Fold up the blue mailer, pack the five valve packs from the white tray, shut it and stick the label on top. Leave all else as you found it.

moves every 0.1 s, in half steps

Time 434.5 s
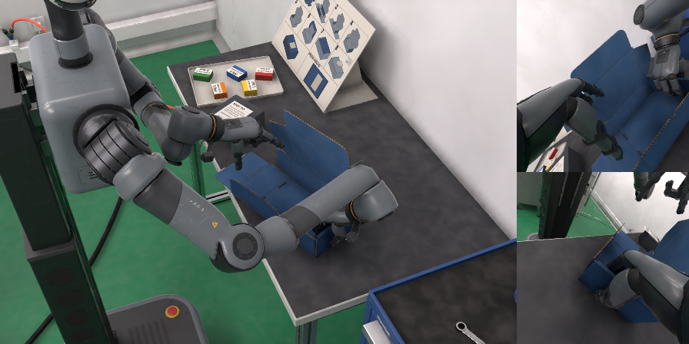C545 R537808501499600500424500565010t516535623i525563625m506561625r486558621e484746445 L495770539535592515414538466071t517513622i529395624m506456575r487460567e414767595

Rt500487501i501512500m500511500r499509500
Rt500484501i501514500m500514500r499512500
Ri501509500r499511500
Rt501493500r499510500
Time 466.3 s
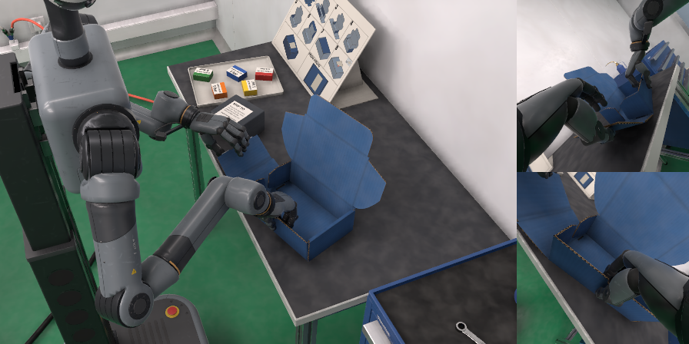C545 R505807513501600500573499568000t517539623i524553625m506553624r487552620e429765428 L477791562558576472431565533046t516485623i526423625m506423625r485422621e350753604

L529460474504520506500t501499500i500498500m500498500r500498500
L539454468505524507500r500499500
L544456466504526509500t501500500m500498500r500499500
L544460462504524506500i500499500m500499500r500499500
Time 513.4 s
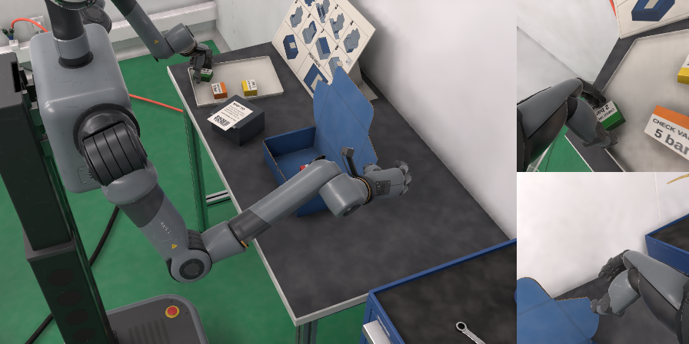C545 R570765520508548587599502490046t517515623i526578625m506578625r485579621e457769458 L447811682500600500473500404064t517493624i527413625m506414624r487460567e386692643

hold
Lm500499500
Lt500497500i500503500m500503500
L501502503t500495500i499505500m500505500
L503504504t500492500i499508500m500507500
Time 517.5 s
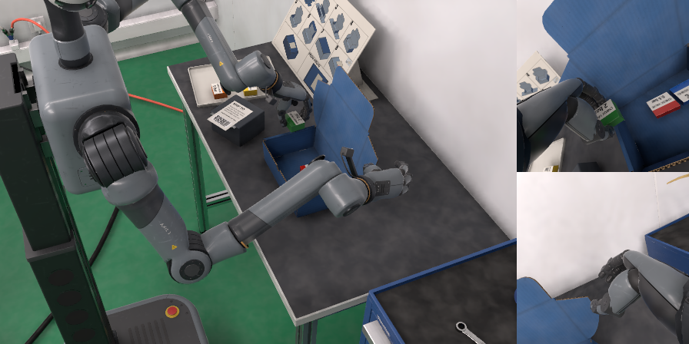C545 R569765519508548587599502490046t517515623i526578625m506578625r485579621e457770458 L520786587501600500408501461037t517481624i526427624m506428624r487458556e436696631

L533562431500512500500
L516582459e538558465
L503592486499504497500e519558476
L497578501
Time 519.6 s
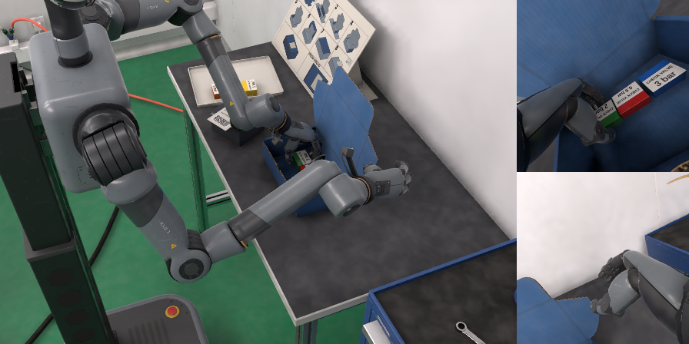C545 R570765519508548588599502490046t517515623i526578625m506578625r485579621e457769458 L525811578501600500406501467048t516486624i526422625m506422625r487459559e445714622

Lr500500504
Lr500500502
hold
hold
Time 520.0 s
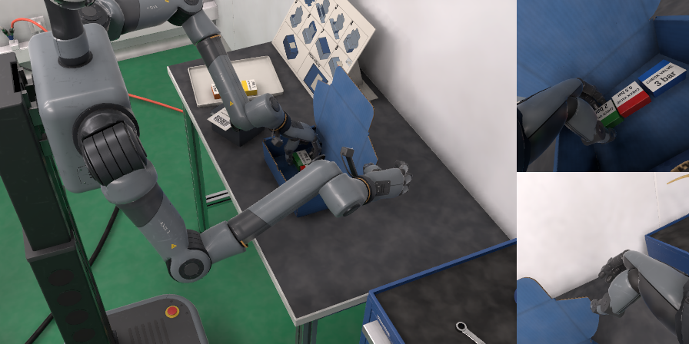C545 R570765519508548588599502490046t517515623i526578625m506578625r485579621e457769458 L525811578501600500406501467048t517486624i526422625m506422625r487459563e445714622

L500478500m500499499
L500454500i500499500m500498499r500500501
L498428504r500500502e496446516
L493412510t500502500i500497500m500498500r500500503
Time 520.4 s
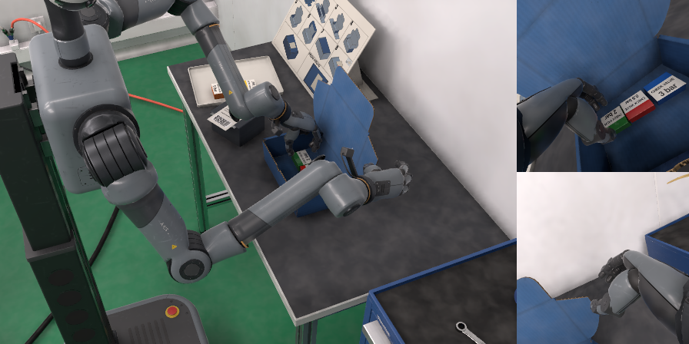C545 R570765520508548588599502490046t517515623i526578625m506578625r485579621e457769458 L525800579502600500406502467049t517486624i526421625m506420624r487459564e444708624

L482410522
L469418538501502503500t500503500i500497500m500498501
L451444561i500497500m500498501r500500501e434448545
L441472576499504502500t500502500m500498500e420462547
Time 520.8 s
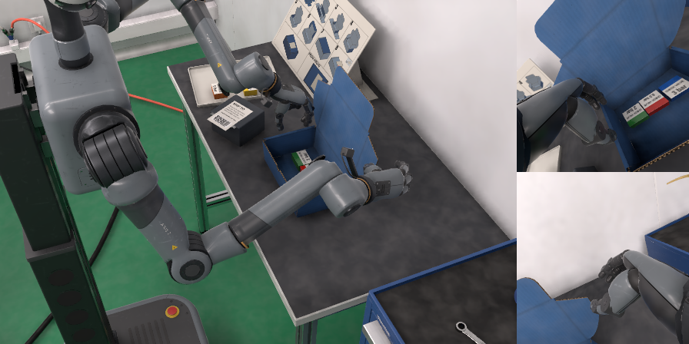C545 R570765519508548588599502490046t517515623i526578625m506578625r485579621e457770458 L516785588501600501405501468055t517489624i527417625m506418625r487459566e434695632

L440486582500506500500t500503500i500498500m500497500e417472541
L442492583i500498500e415476535
L447494583499504502500t500503500i500497500m500497500
L450498585499504502500
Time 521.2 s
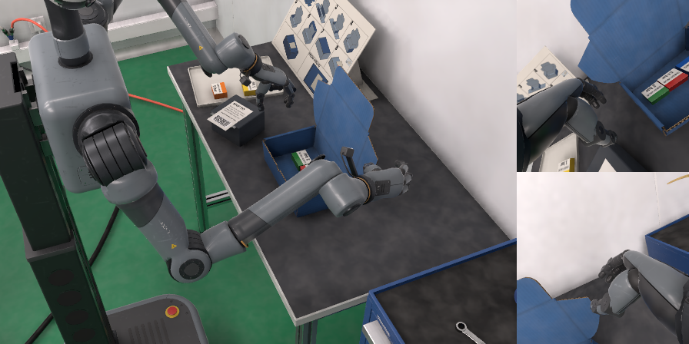C545 R570765520508548588599502490046t517515623i526578625m506578625r485579621e457769458 L504783607501600500404501472061t517492624i527415625m506415625r487459566e416690640

L454500586500504500500t500503500i500498500m500498500
L459502589500504500500t500502500
L466504593500506500500i500499500m500499500
L472504596500508500500
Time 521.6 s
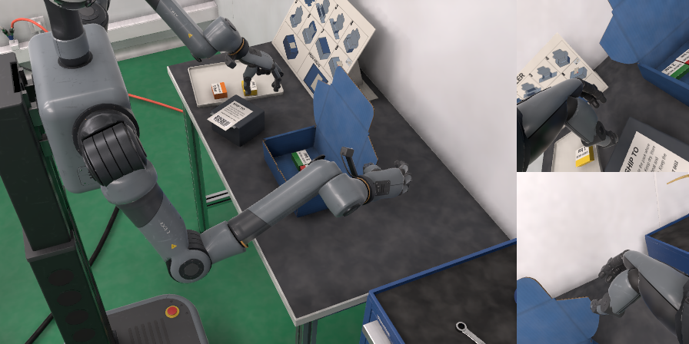C545 R569765520508548588599502490046t517515623i526578625m506578625r485579621e457769458 L496784626501600500403501476064t517494624i527413625m506413625r487459566e400688643

L477508598500506500500e470484498
L476512600500506500500e481488497
L474518599500506500500
L472528596
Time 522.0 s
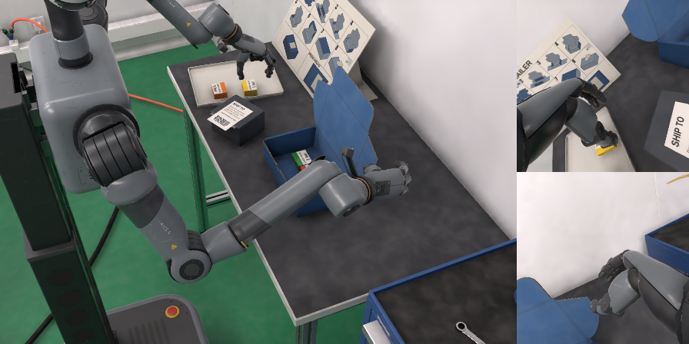C545 R570765519508548588599502490046t517515623i526578625m506578625r485579621e457769458 L491787648501600500402501480064t517494624i527413625m506413625r487459567e395685642

L474542590502502501500
L480556579
L490574555500502500500
L495586531
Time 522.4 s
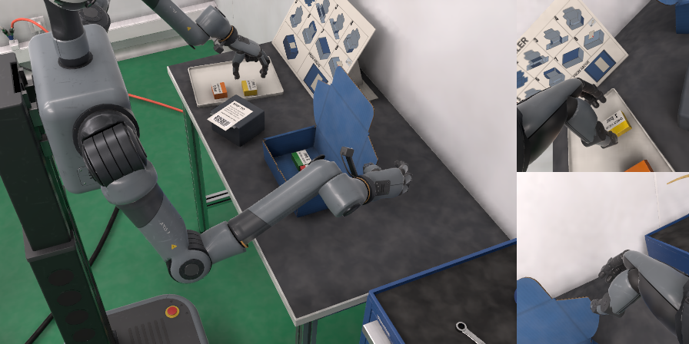C545 R569765519508548587599502490046t517515623i526578625m506578625r485579621e457769458 L487801663501600500402501482064t517494624i527413625m506413625r487459567e397693643

L496578512
L497558501
L499528497
L500508500
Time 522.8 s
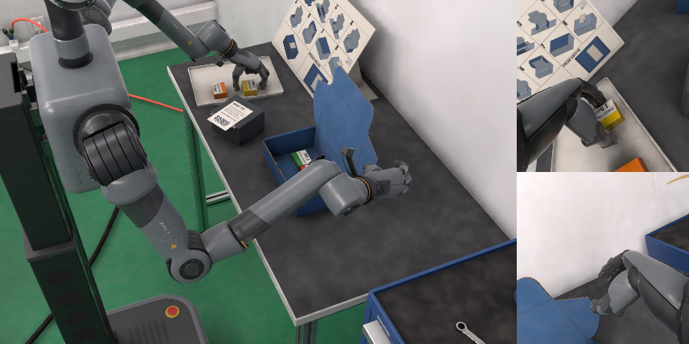C545 R569765520508548588599502490046t517515623i526578625m506578625r485579621e457769458 L487811663501600500402501482064t517494624i527413625m506413625r487459567e397705644

hold
L501500498
Lt500498500i500503500m500503500
L501498498t500496500i499505500m500505500
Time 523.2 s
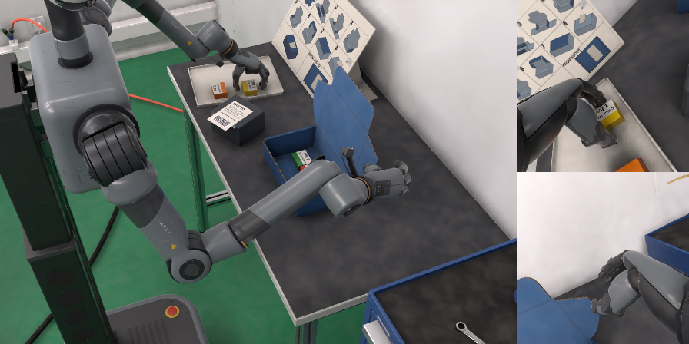C545 R570765520508548588599502490046t517515623i526578625m506578625r485579621e457769458 L487812663501600500402501482062t517493624i527415625m506414625r487459567e397705644

L502498496i499505500m500505500
Lt500492500i499509500m500509500
L502500496t500490500i499512500m500512500
Lt500490500i499512500m500512500
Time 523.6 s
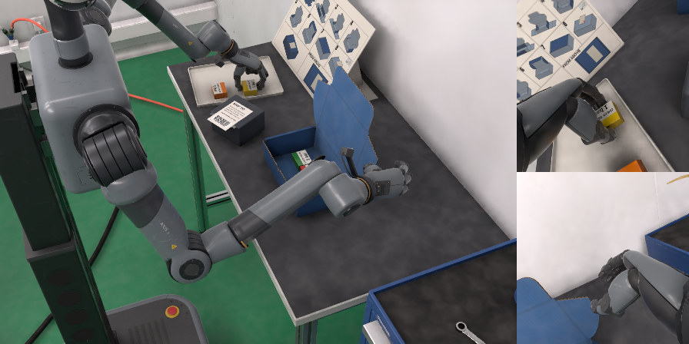C545 R570765519508548588599502490046t517515623i526578625m506578625r485579621e457769458 L487811663501600500402501482042t517484624i526426625m506426625r487459567e397705644

Lt500490500i499511500m500511500
Lt500497499i500501499m500501499
Lt501490498i500503499m500502498r500500497
Lt502482496i500505498m500505497
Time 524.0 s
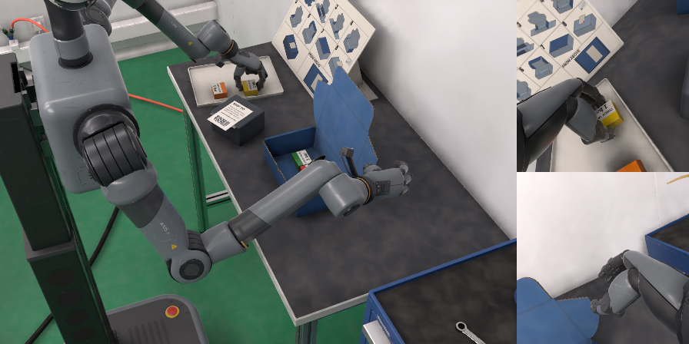C545 R570765519508548588599502490046t517515623i526578625m506578625r485579621e457769458 L487811663501600500402501482038t517482624i526428625m506428624r487459565e397705644

Li499507499m500507498r500500497
Lt501482496i499511498m500510497r500500497
Lr500500497
Lr500500497
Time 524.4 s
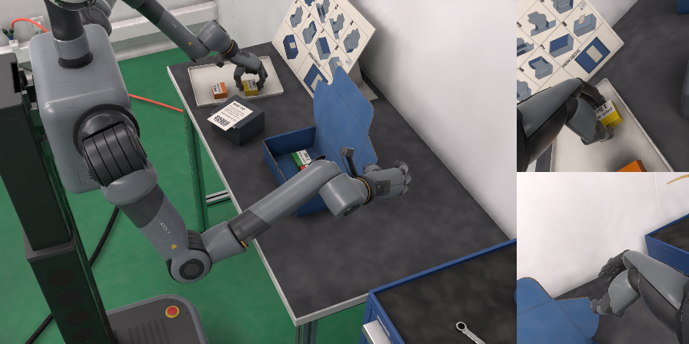C545 R570765520508548588599502490046t517515623i526578625m506578625r485579621e457769458 L487811663501600500402501482037t517482623i526428625m506428624r487459561e397705644

Lr500500497
hold
L500488500r500499497
L500468500
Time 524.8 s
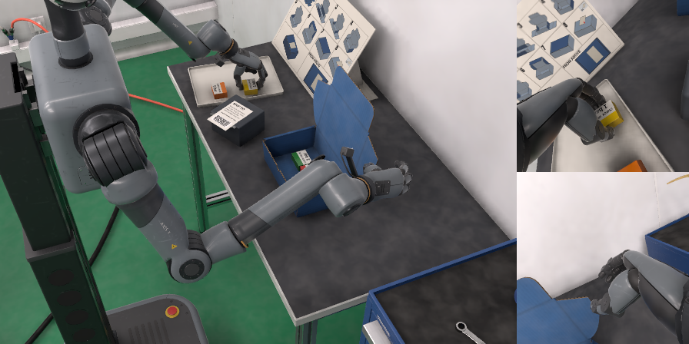C545 R570765520508548588599502490046t517515623i526578625m506578625r485579621e457769458 L487810663501600500402501482037t516482623i526429625m506428624r487459558e397705644

L500440496
L501414489t502481497m500509498r500499499
L506408471
L513424444
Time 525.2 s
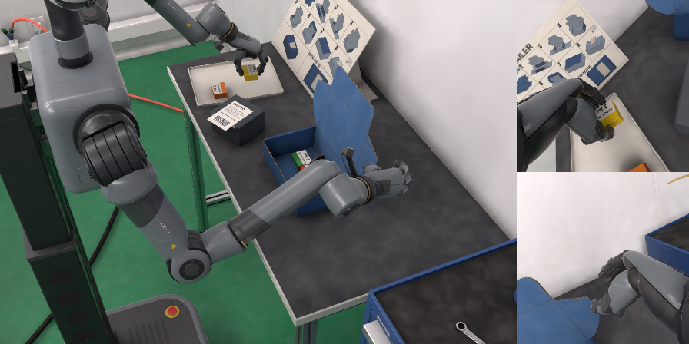C545 R569765520508548588599502490046t517515623i526578625m506578625r485579621e457769458 L488792658502600500402502482037t516482624i526429625m506428625r486458557e395690643

L518444421
L517460410
L515470404499504502500
L514476402499510502500
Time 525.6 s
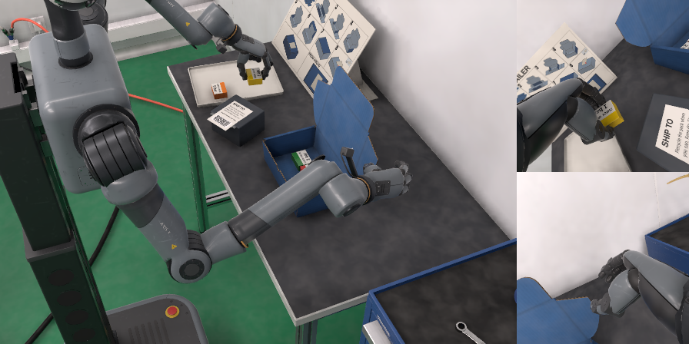C545 R569765520508548588599502490046t517515623i526578625m506578625r485579621e457769458 L492784639501600500401501484037t516482624i526429625m506428625r486458557e394685642

L512482396500512500500
L513488395500512500500
L518492399500518500500
L525496407500526500500
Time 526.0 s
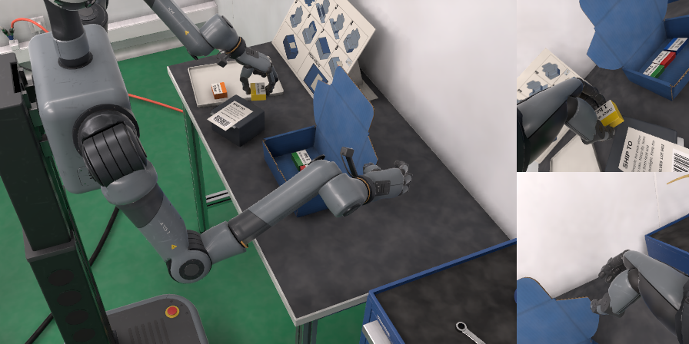C545 R569765519508548588599502490046t517515623i526578625m506578625r485579621e457769458 L495782616501600501400501496037t516482624i526429625m506428625r486458557e398686642

L530500414500530500500
L530502419498534499500
L528502422497536501500
L526500426500536500500e558492487
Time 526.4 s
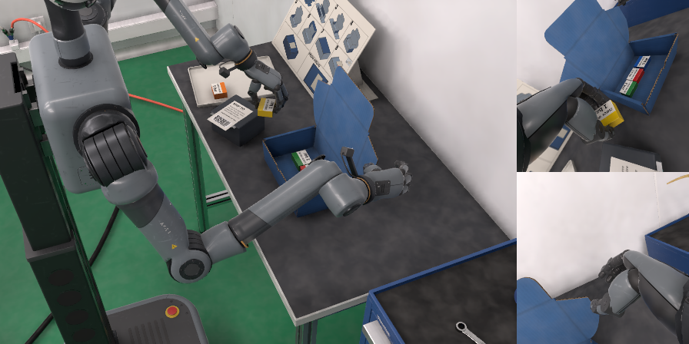C545 R570765520508548587599502490046t517515623i526578625m506578625r485579621e457769458 L502782599501600500402501521037t516482624i526429625m506428625r486458557e409687641

L526500428500536500500e560488483
L525500429500534500500e560488479
L524500431498534499500e562486475
L525502434498534499500
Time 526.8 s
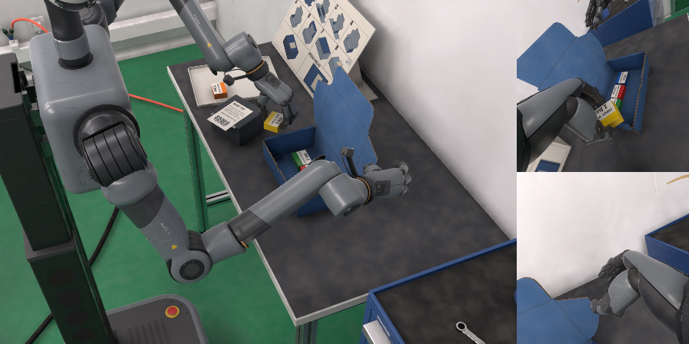C545 R570765519508548588599502490046t517515623i526578625m506578625r485579621e457769458 L507783583501600499411501546037t516482624i526429625m506428625r486458557e422684637

L523504438500536500500
L519506440500536500500
L521502446500534500500
L521502450500534500500
